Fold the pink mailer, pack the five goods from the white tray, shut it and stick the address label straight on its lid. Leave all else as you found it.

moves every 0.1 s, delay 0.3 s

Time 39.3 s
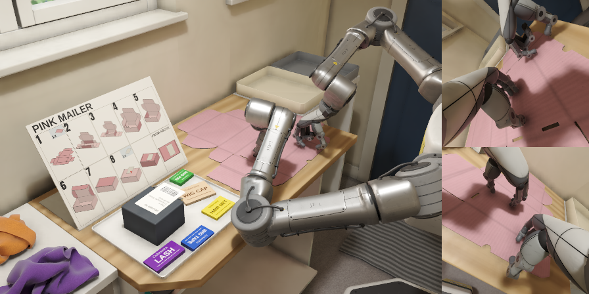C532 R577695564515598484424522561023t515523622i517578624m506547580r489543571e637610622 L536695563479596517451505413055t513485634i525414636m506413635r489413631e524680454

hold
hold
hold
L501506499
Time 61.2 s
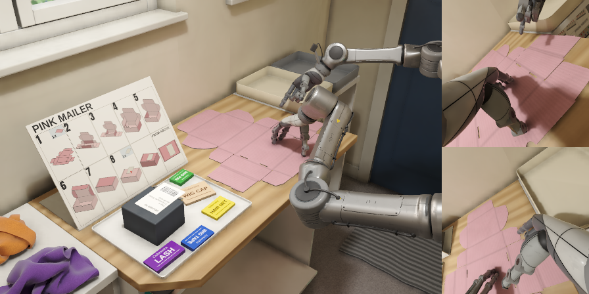C532 R565676614448549431461558571074t509490633i516612634m506547580r489543571e687634610 L563696566503600495562495422104t510499634i526376630m506368633r488382630e561677467

Lm500501499
Lm501499498
Lm501499497
hold
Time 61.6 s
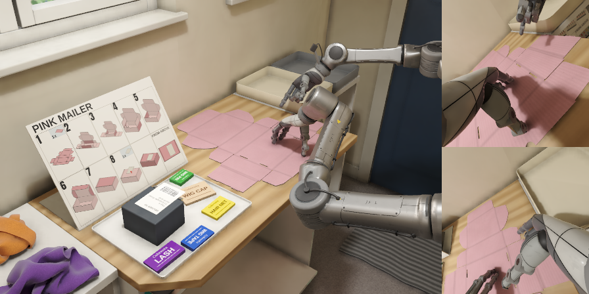C532 R565676614448549431461558571074t509490633i516612634m506547580r489543571e687634610 L563696566502600496562495422104t511499634i526376630m506368633r488382630e561677467

Lm501500500
L500502499m500501503
L501503498m499506505
L502504497m499506505
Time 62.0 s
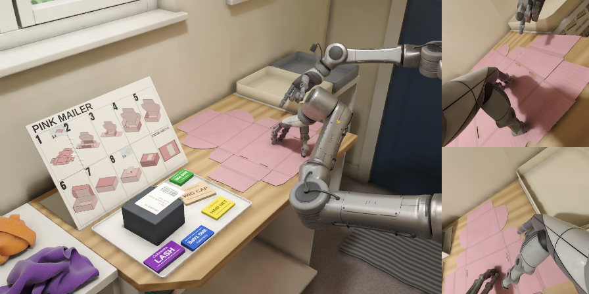C532 R565676614448549431461558571074t509490633i516612634m506547580r489543571e687634610 L563696566503600495562494422104t510499634i526376630m507367629r488382630e561677467

L499500499500500500500m499507505
Lm500508505
Lm500508504
L501501499m499505501
